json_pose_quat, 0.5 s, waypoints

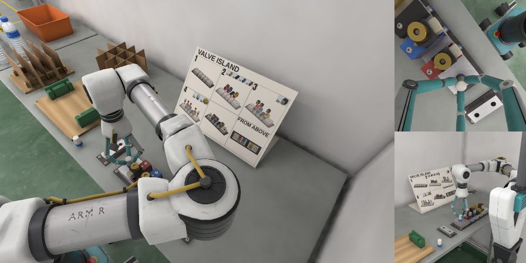R 394 -97 76, 0 0 -100, -35 93 0, 17, tips 0 -14 199, 14 7 199, -13 9 199. Base. Camera 215 -532 696, 51 42 -75, 65 -76 2
{"arm": {"position": [0.394, -0.097, 0.076], "rotation": [0.001, -0.180, 0.984, -0.001], "gripper": 0.017, "thumb": [0.000, -0.014, 0.199], "index": [0.014, 0.007, 0.199], "middle": [-0.013, 0.009, 0.199]}, "base": [0.000, 0.000, 0.000]}

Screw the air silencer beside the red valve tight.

{"arm": {"position": [0.395, -0.097, 0.076], "rotation": [0.001, -0.129, 0.992, 0.000], "gripper": 0.021, "thumb": [0.000, -0.016, 0.199], "index": [0.016, 0.008, 0.199], "middle": [-0.015, 0.010, 0.199]}}
